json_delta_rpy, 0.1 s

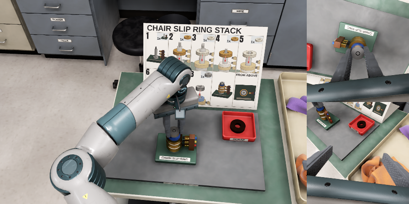R 637 28 191, 34 66 -67, 75 -62 -23, 128. L 645 446 127, 0 0 -100, -56 83 0, 30. Camera 72 284 1013, 58 23 -78, 31 -95 -5

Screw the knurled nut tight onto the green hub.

{"left": {"position": {"x": -0.1, "y": 0.0, "z": 0.0}, "rotation": {"roll": 0.1, "pitch": -0.2, "yaw": -9.5}, "grip": 0.15}}
